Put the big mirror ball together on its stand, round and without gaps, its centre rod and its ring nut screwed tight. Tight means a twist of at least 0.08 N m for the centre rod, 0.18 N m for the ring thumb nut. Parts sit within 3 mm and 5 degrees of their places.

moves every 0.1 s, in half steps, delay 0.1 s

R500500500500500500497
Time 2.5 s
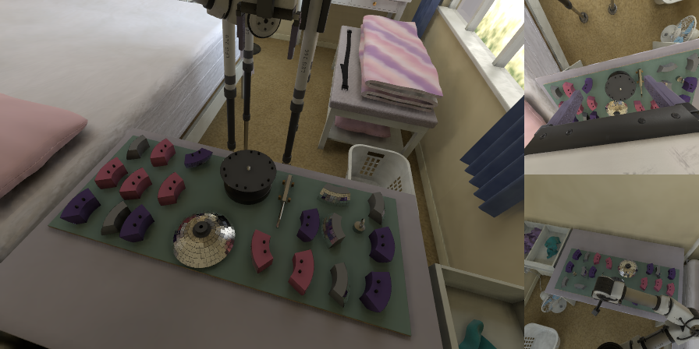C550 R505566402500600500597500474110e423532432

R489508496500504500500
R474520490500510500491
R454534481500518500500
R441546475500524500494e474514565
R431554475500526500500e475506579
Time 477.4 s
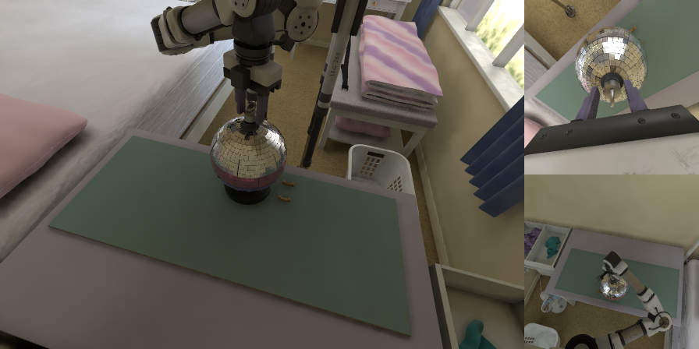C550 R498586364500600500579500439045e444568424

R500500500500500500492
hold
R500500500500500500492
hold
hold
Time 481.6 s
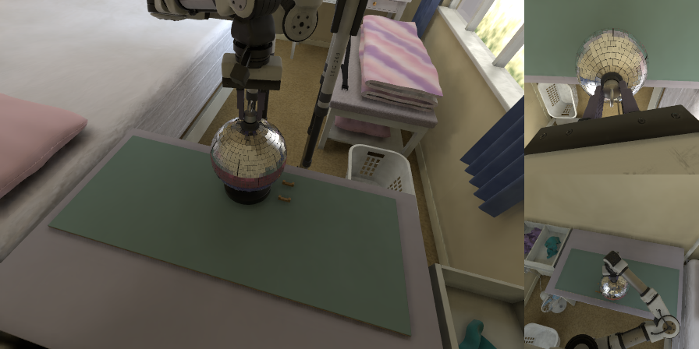C550 R498586363500600500400500506029e442550431

R500500500500586502500
R500500500500578502500
R500500500500550500500
hold
hold
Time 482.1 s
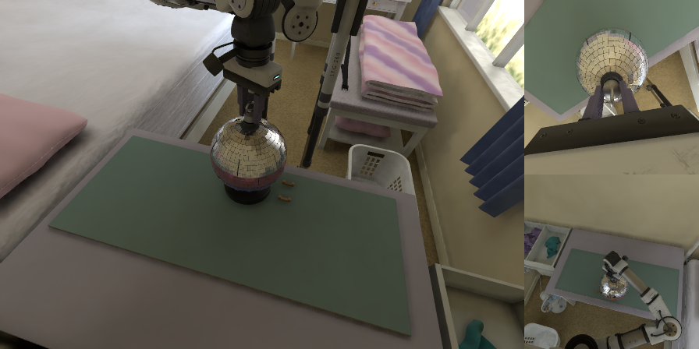C550 R498586363500600500421500561029e443543433

R500500500500500500516
hold
hold
hold
hold
hold
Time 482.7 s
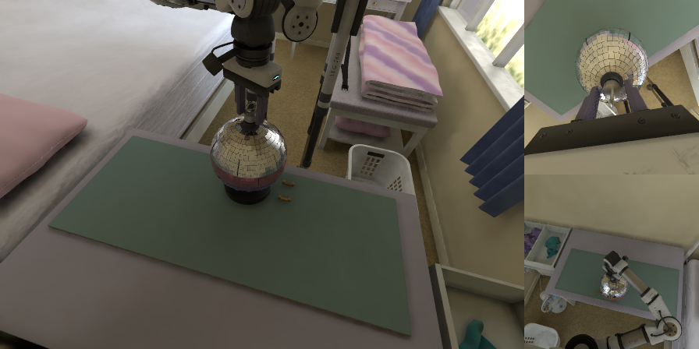C550 R498586363500600500421500561045e443543434

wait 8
R500500500500494500500
R500500500500472500500
R500500500500448500500
R500500500500436500500
R500500500500434500500
R500500500500434500500
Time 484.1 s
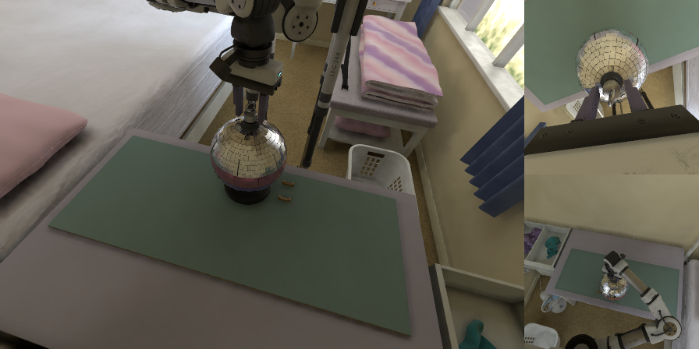C550 R498586363500600500407500536045e443546433

R500500500500434500500
R500500500500434500500
R500500502500432500500
R500500502500432500500
R500500500500434500500
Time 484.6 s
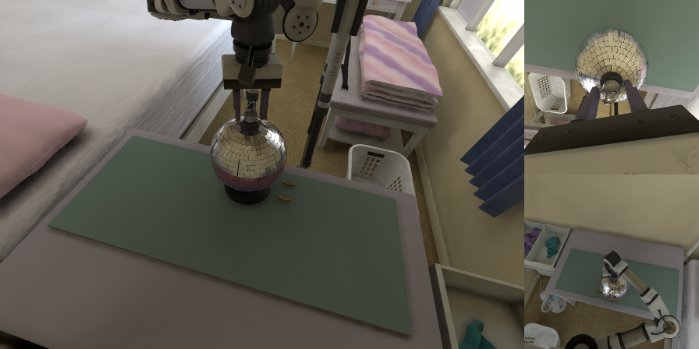C550 R498586364500600500402500478045e442550431

R500500498500434502500
R500500498500434502500
R500500500500434500500
R500500502500434500500
R500500500500434500500
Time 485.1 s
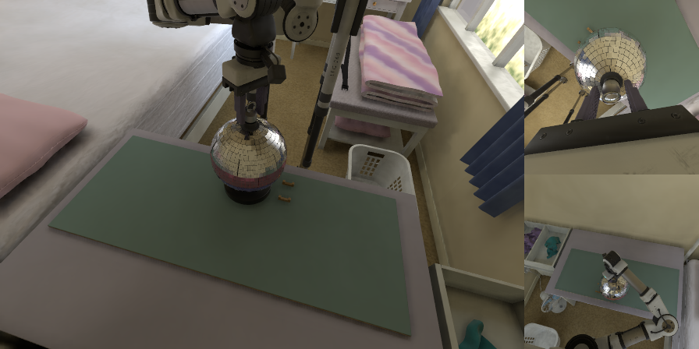C550 R498586364499600500430500428045e442554429

R500500500500434500500
R500502500502434500500
R500502500500434500500
R500500498500434500500
R500500500500434500500
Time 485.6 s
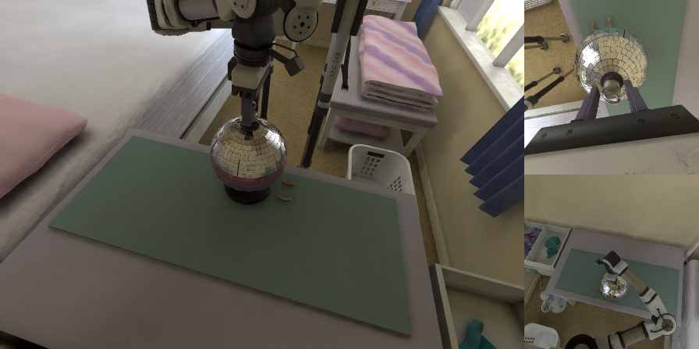C550 R498586364500600500481500402045e443558428

R500500500500434502500
R500500500500432500500
R500500500500432500500
R500500500500434500500
R500500500500434502500
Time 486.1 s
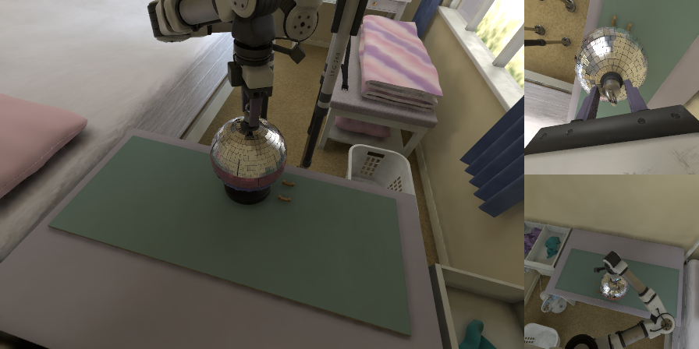C550 R498586363500600500539500408045e443562427

R500500500500434500500
R500500500502440500500
R500500500502462500500
hold
hold
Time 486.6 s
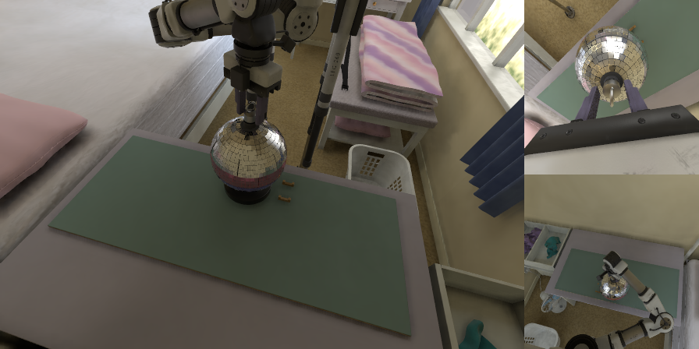C550 R498586363500600500579500438045e443564425

hold
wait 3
R500500500498500500492
hold
R500500500500500500500
hold
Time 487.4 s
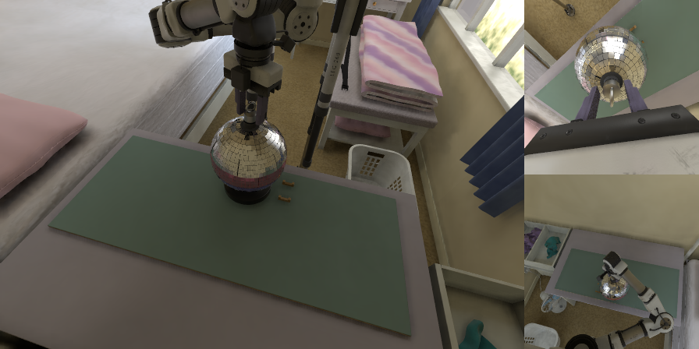C550 R498586364499600499579500439045e443564426

hold
R500500500500500500492
hold
R500500500500500500492
hold
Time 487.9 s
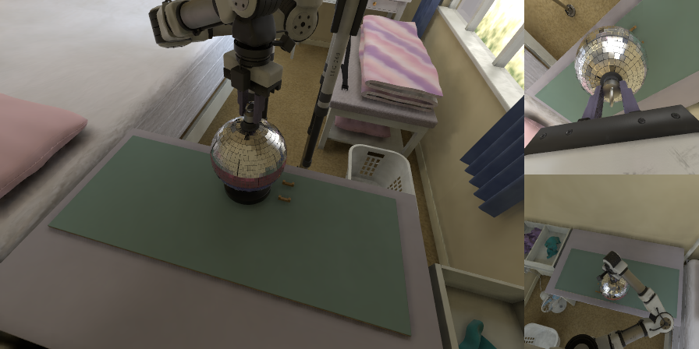C550 R498586363499600500579500439030e443564425

R500500500500500500492
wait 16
R500500500500508500500
R500500500500536500500
R500500500500566500500
R500500500500582500500
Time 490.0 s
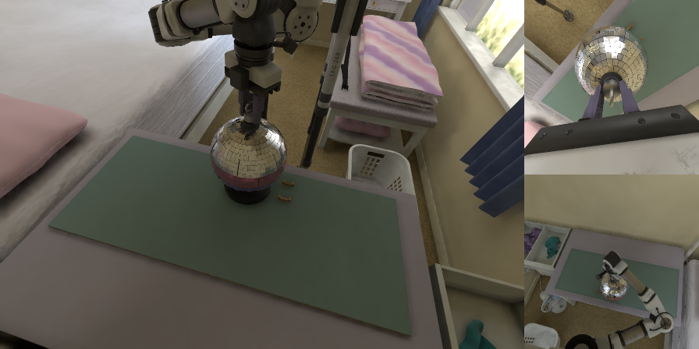C550 R498586363499600500568500427029e443564426

R500500500500586500500
R500500500500586500500
R500500500500586500500
R500500500498586500500
R500500500498586500500
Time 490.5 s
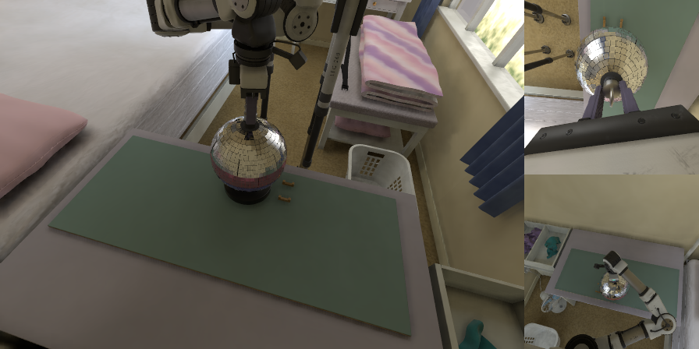C550 R498586364499600500501500400029e443558428

R500500500500586500500
R500500500500586500500
R500500500498586500500
R500500500498586500500
R500500498500586500500
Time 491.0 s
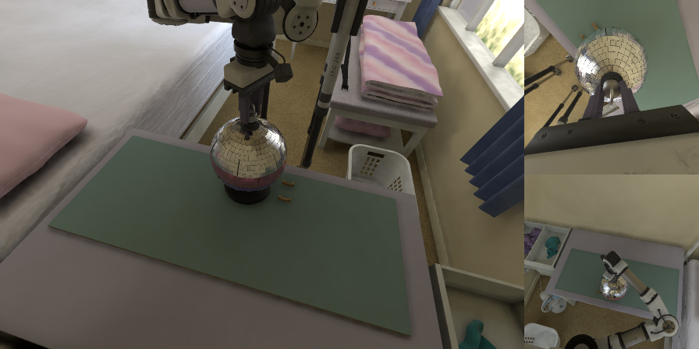C550 R498586364500600500432500426029e442552430

R500500498500586500500
R500500500498586500500
R500500500498586500500
R500500498500586500500
R500500500500586500500
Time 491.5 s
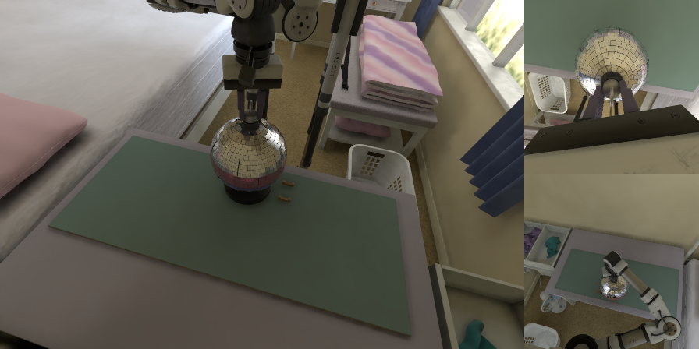C550 R498586364500600500400500492029e443546433

R500500500500586500500
R500500500500584500500
R500500498500578500500
R500500500500550500500
hold
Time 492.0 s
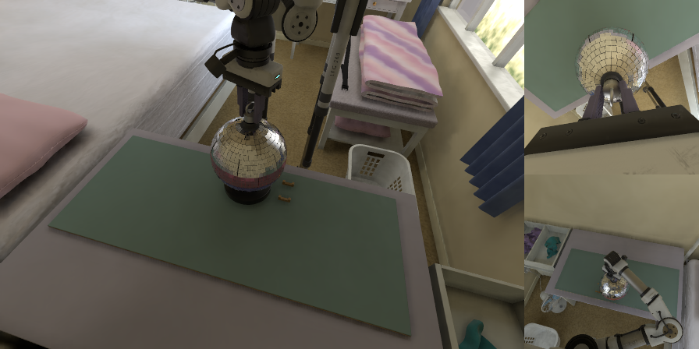C550 R498586364500600500419500559029e444538435

hold
R500500500500500500516
hold
hold
hold
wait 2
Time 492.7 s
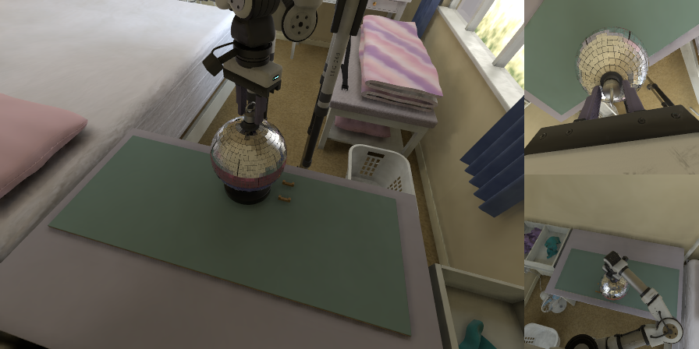C550 R498586364500600500421500562044e444537436

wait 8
R500500500500494500500
R500500500500472500500
R500500500500448500500
R500500500500436500500
R500500500500434500500
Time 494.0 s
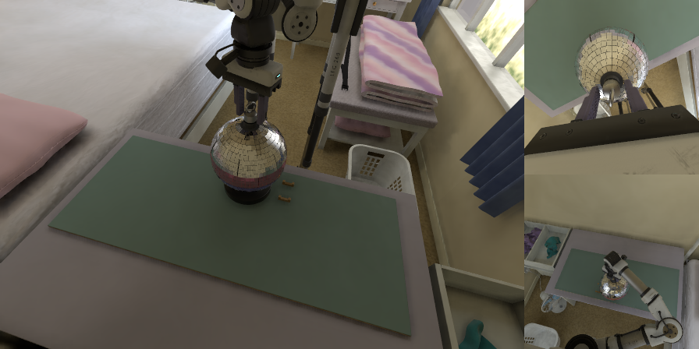C550 R498586364500600500411500547045e444539435

R500500500500434500500
R500500500500434500500
R500500500500434500500
R500500500500434500500
R500500500500432500500
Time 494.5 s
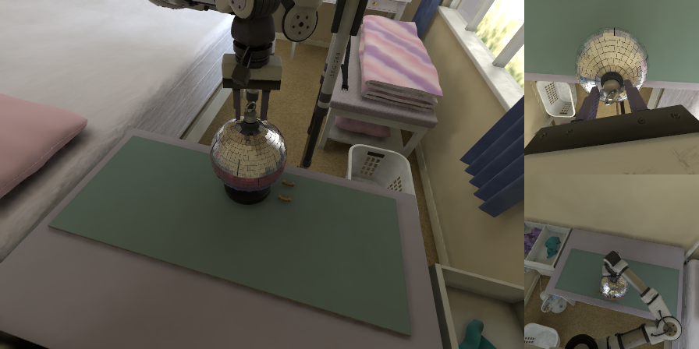C550 R498586364500600501400500490045e443544433

R500500500500432502500
R500500500500434502500
R500500500500434500500
R500500500502434500500
R500500500500434500500
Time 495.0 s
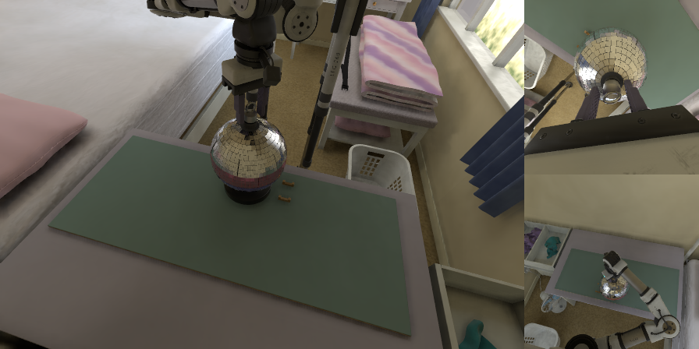C550 R498586364499600500422500437045e443549431

R500500500500434500500
R500502500500434500500
R500500500500434500500
R500500500500434500500
R500500500500434500500
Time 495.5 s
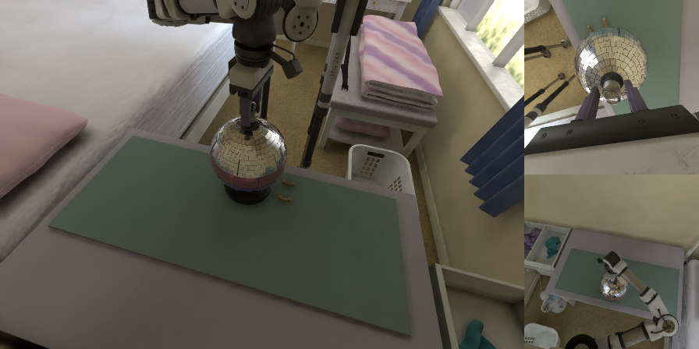C550 R498586364499600500470500405045e442553430

R500500498500434500500
R500500498500434502500
R500500500500434502500
R500500502502432500500
R500500500502434500500
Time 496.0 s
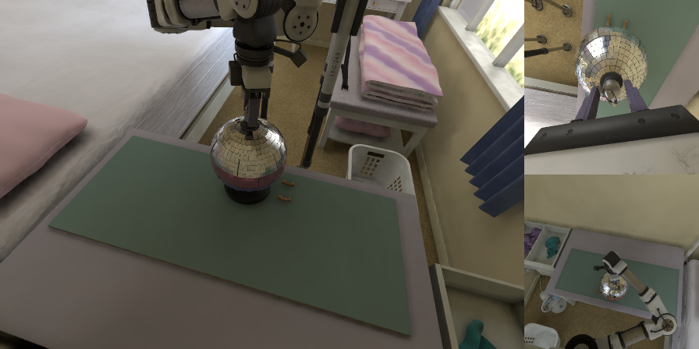C550 R498586363498600500527500404045e443557428

R500500498500434500500
R500500500500434500500
R500500500500440500500
R500500500500462500500
hold
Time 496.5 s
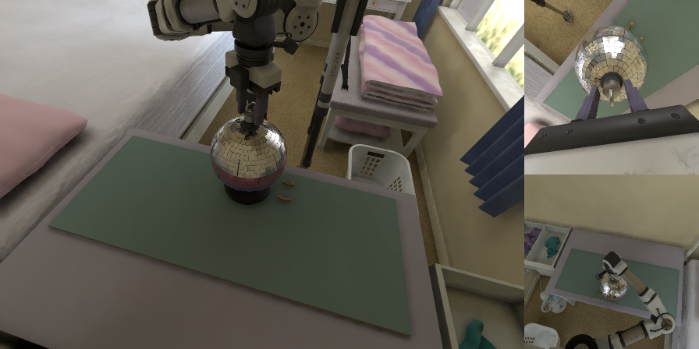C550 R498586364499600499574500433045e443561427

R500500500500498500500
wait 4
R500500500500500500492
hold
hold
hold
R500500500500500500492
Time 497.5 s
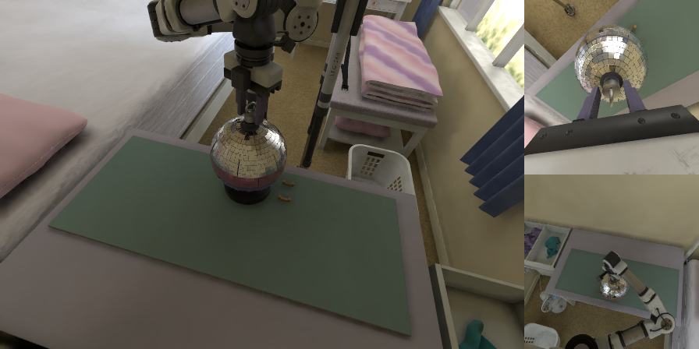C550 R498586363499600499579500438037e443561427

hold
R500500500500500500492
hold
R500500500500500500492
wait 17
R500500500500508500500
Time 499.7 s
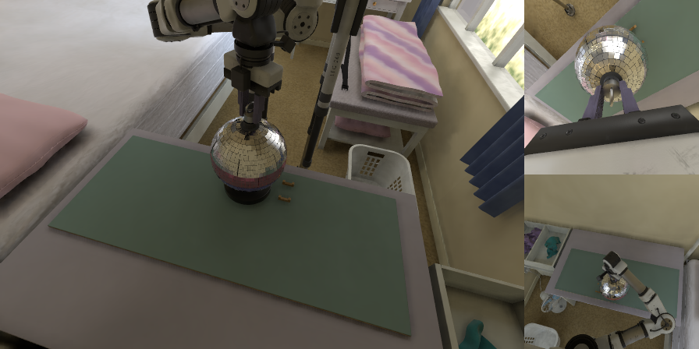C550 R498586363499600499579500438029e443561427

R500500500500536500500
R500500500500566500500
R500500500500582500500
R500500500500586500500
R500500500500586500500
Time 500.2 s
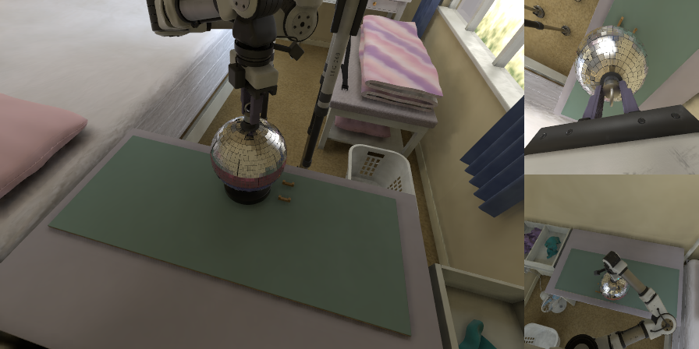C550 R498586363499600500544500410029e443558428

R500500500500586500500
R500500502500586500500
R500500500500586500500
R500500500500586500500
R500500500500586500500
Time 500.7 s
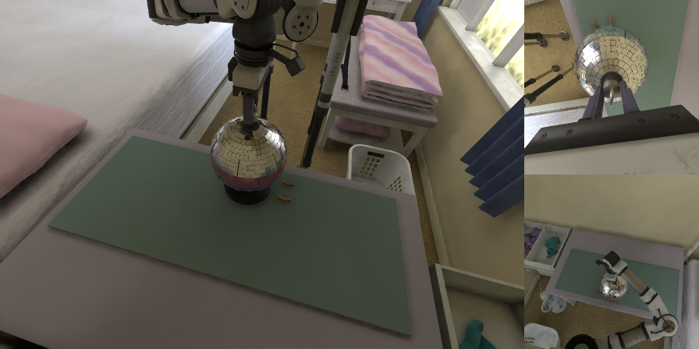C550 R498586364499600501471500404029e442552430

R500500500498586500500
R500500500498586500500
R500500500500586500500
R500500500500586500500
R500500500500586500500
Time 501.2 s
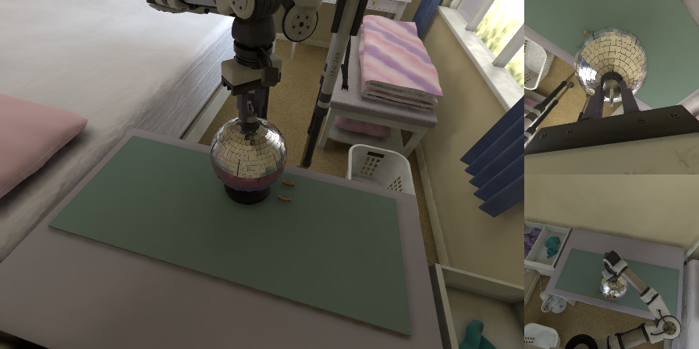C550 R498586364500600501414500450029e443546432

R500500500498586500500
R500500500500586500500
R500500500500586500500
R500500500500586500500
R500500500500584500500
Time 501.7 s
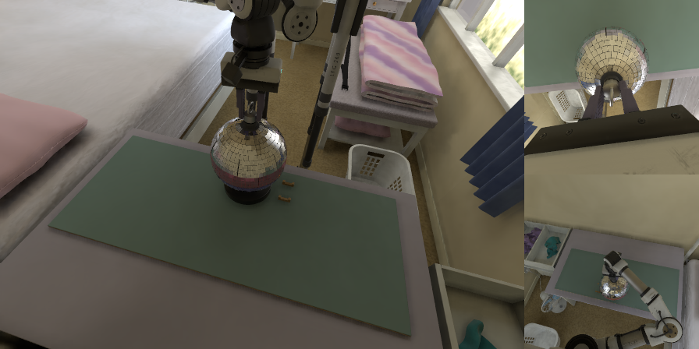C550 R498586364501600501402500522029e444538435

R500500500500578500500
R500500500500550500500
hold
hold
R500500500500500500516
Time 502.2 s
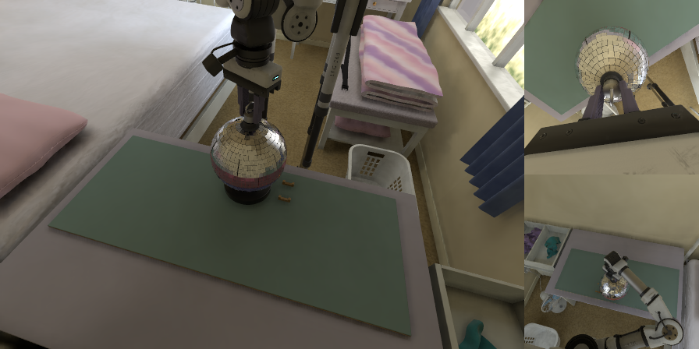C550 R498586364501600501421500562029e445532437

hold
hold
hold
hold
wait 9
R500500500500494500500
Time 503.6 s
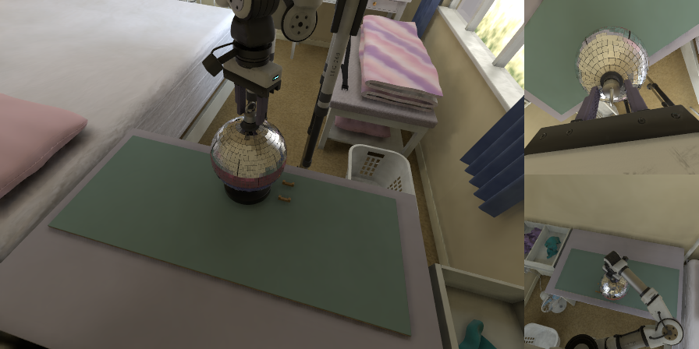C550 R498586364501600501421500562045e445532437

R500500500500472500500
R500500500500448500500
R500500500500436500500
R500500500500434500500
R500500500500434500500
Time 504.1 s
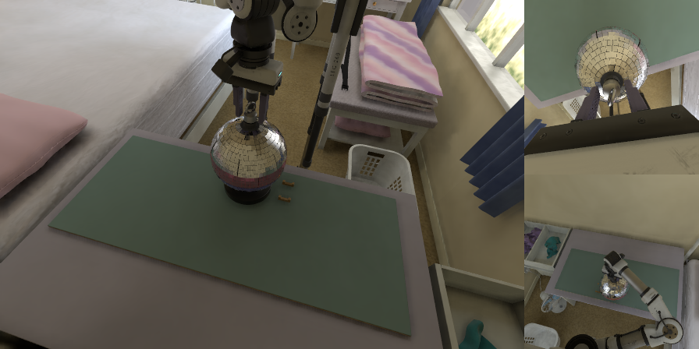C550 R498586364501600501405500531045e444535436

R500500500500434500500
R500500500500432500500
R500500500500432500500
R500500500500434500500
R500500500500434502500
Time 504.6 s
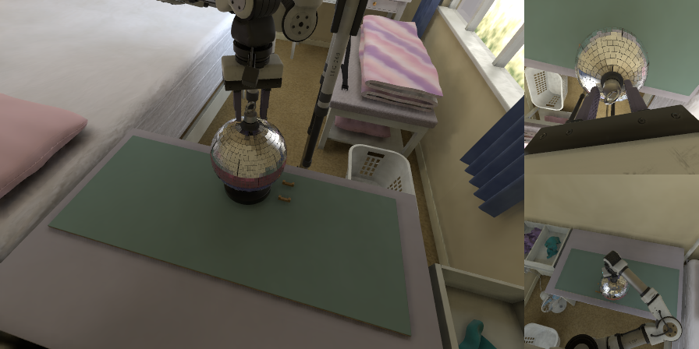C550 R498586364500600501404500473045e443541434

R500500498500434502500
R500500500500434500500
R500500500500434500500
R500500500500434500500
R500502500502434500500
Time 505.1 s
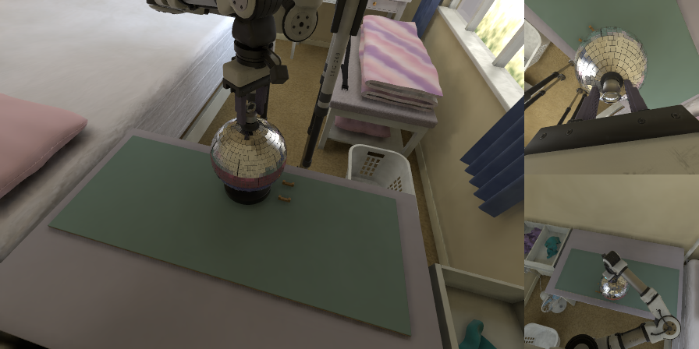C550 R498586364499600501434500425045e443546432

R500500500502434500500
R500500500500434500500
R500500500500434500500
R500500500500434500500
R500500500500434500500
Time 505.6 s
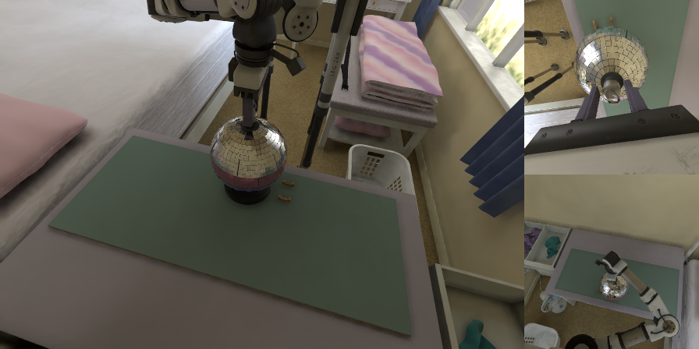C550 R498586364499600501486500401045e442551430

R500500500500434500500
R500500500500434502500
R500500500500432500500
R500500498500432500500
R498500498500434500500
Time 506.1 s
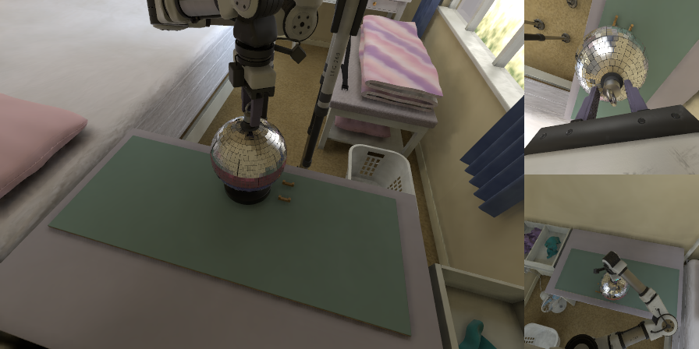C550 R498586364499600500544500410045e442555429

R500500500500434500500
R500500500500440500500
R500500500500462500500
hold
hold
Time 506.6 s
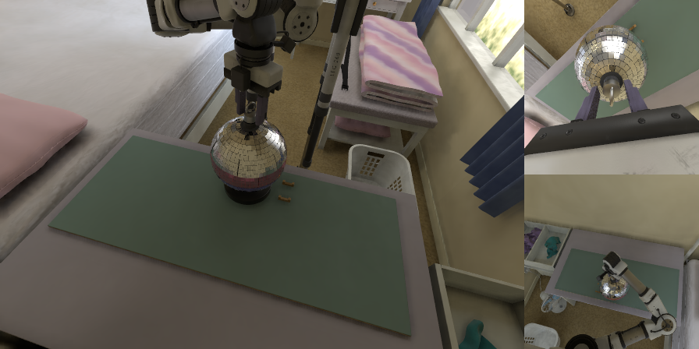C550 R498586363499600499579500438045e443559428

hold
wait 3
R500500498500500500492
hold
hold
hold
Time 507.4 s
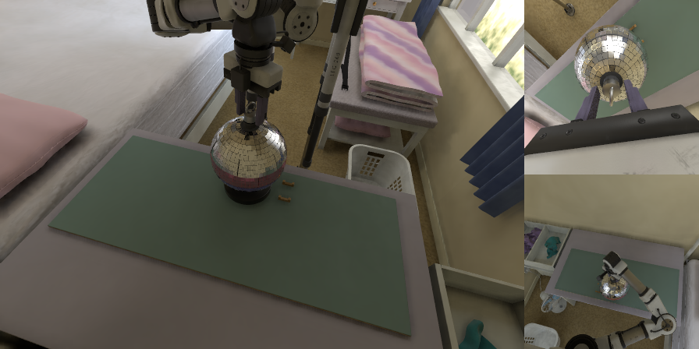C550 R498586363499600499579500438045e443559428

hold
R500500502500500500492
hold
R500500500500500500492
hold
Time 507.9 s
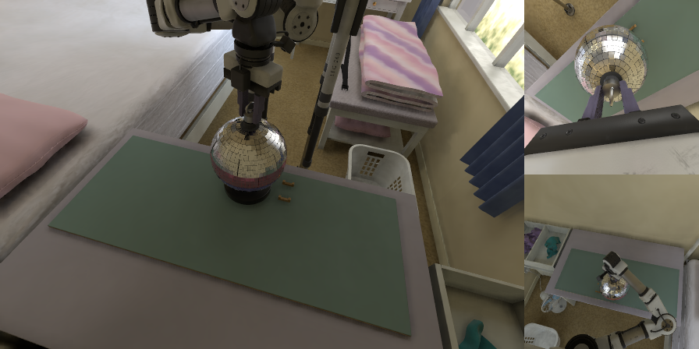C550 R498586363499600499579500438029e443559428

R500500500500500500492
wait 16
R500500500500508500500
R500500500500536500500
R500500500500566500500
R500500502500582500500
R500500502500586500500
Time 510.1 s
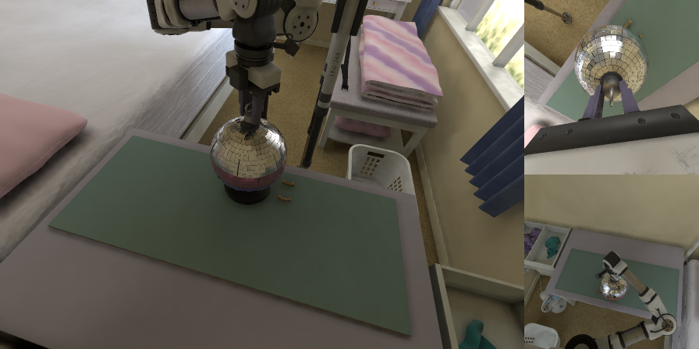C550 R498586363499600499563500422029e442557428

R500500502500586500500
R500500500500586500500
R500500500500586500500
R500500502500586500500
R500500502500586500500
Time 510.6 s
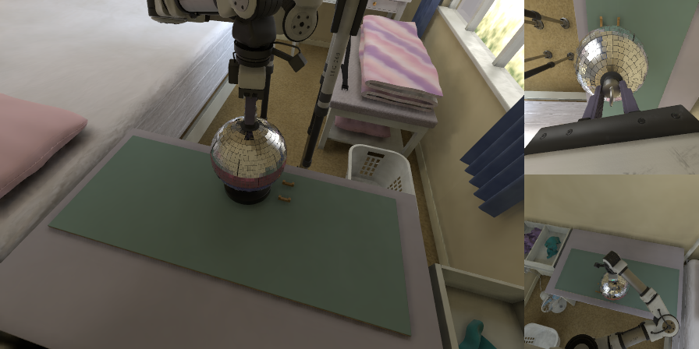C550 R498586364499600501493500400029e442551430

R502500502500586500500
R502500500500586500500
R502500500500586500500
R500500500500586500500
R500500500500584500500
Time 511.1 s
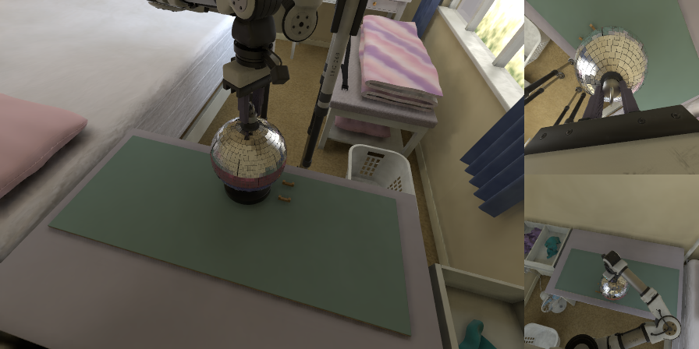C550 R498586364499600501427500432029e443544433

R502500500500584500500
R502500500500586500500
R502500500500586500500
R500500500500586500500
R500500500500586500500
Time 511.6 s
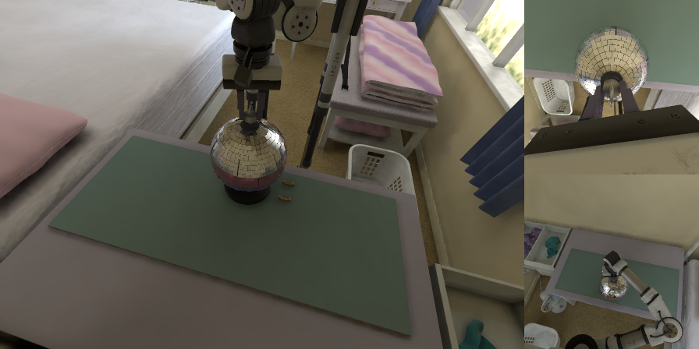C550 R498586364500600501400500500029e444536435

R500500500500586500500
R500500500500578500500
R500500500500550500500
hold
hold
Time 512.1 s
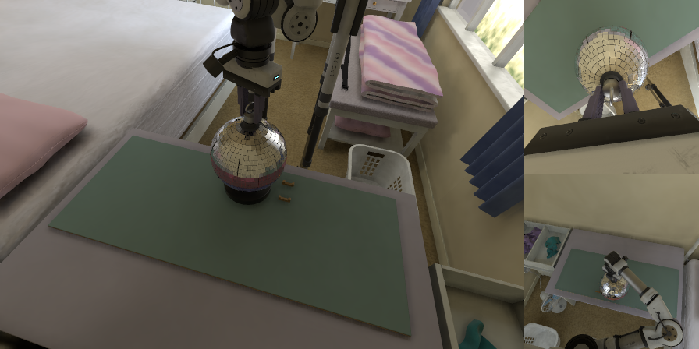C550 R498586364501600501421500561029e446529438

R500500500500500500516
hold
hold
hold
hold
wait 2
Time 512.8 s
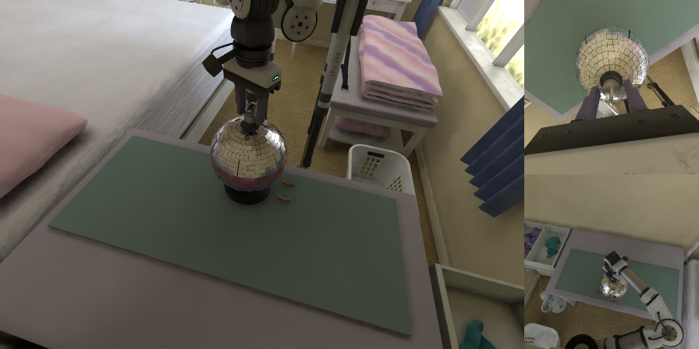C550 R498586364501600501421500562045e446528438

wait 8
Re495510497
R500500500498500502500e495516497
Re495518495
hold
R498500500e495514497
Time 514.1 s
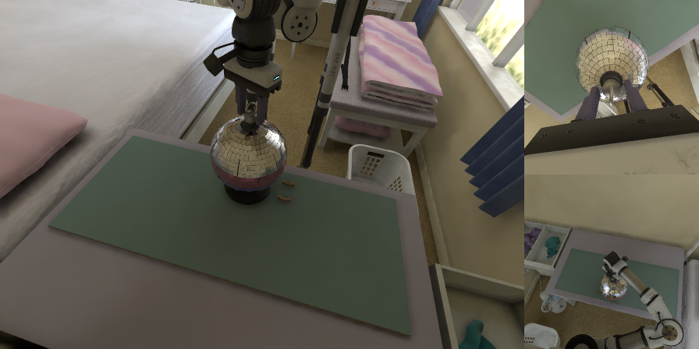C550 R498586364500600500421500562045e446531438

Re495512497
hold
hold
hold
hold
R500500500500486502500
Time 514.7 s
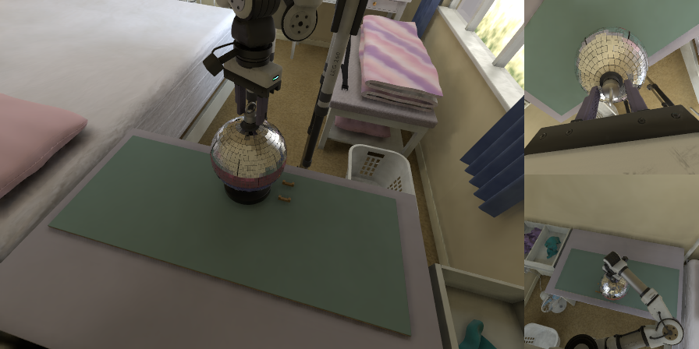C550 R498586364500600500421500562045e445533437

R500500498500462502500
R500500498500442500500
R500500498500434500500
R500500500500432500500
R502500500500434500500
